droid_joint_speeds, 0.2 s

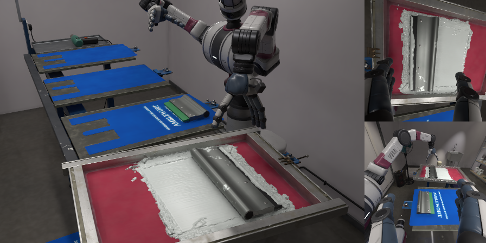R joints 144 58 77 117 -11 -39 32, 448 -39 330, 2 97 -26, 99 1 12, 126, tips 0 -75 145, 23 74 147, 0 74 147, -23 74 147. L joints 159 30 -34 52 -4 -70 133, 553 693 194, 18 20 -96, 98 -8 17, 126, tips 0 75 145, 23 -74 147, 0 -74 147, -23 -74 147. Torso joints 155. Camera 1132 1494 695, -40 -80 -45, -89 45 -1

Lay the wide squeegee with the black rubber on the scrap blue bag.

[-0.01, 0.00, 0.00, 0.00, 0.00, 0.00, 0.00, 0.00, 0.000, 0.000, 0.000, 0.000, 0.000, 0.000, 0.000, 0.000, 0.000, 0.000, 0.000, 0.000, 0.04, 0.14, 0.30, -0.02, -0.36, -0.06, 0.15, 0.00, 0.000, 0.000, 0.000, 0.000, 0.000, 0.000, 0.000, 0.000, 0.000, 0.000, 0.000, 0.000, 0.001]
